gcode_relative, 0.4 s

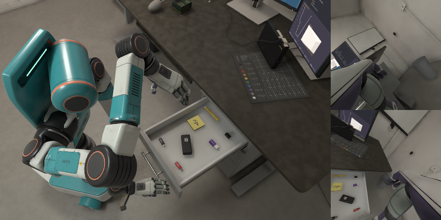R 478 69 555, 0 0 -100, 100 0 0, 93, tips 15 -10 122, 21 103 119, 4 105 123, -13 105 119, -28 101 98. L 475 -132 24, 62 16 -76, -74 -20 -64, 69, tips 15 -5 122, 21 -90 123, 4 -89 123, -13 -90 120, -28 -91 104. Camera 573 -411 1185, -13 54 -83, 98 21 -1

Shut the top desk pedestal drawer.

T1 G91 G1 X-1.3 Y-0.8 Z0.2
T2 G91 G1 X23.6 Y24.0 Z0.3 A0.0 B0.0 C0.0 S69.4
